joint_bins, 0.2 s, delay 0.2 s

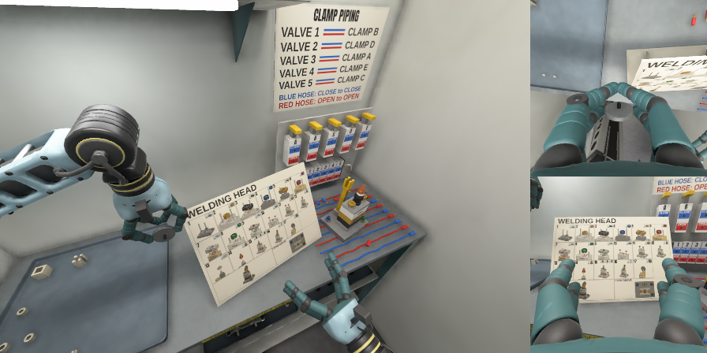R joints -38 36 -22 133 8 11 94, 357 -64 1010, 77 64 7, 64 -77 0, 112, tips 19 -66 131, 19 66 131, -19 66 131, -19 -66 131. L joints 88 75 -63 135 -80 110 9, 344 272 1148, 11 9 -99, 62 -78 -1, 0, tips 19 5 131, 19 -6 131, -19 -27 131, -19 28 131. Torso joints 766. Base. Camera 136 15 1478, 77 12 -62, 16 -99 0

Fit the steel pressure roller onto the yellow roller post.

128 128 129 130 128 126 128 255 128 128 128 128 128 128 128 128 128 128 128 128 135 106 119 119 127 128 144 0 128 128 128 128 128 128 128 128 128 128 128 128 126 128 128 128
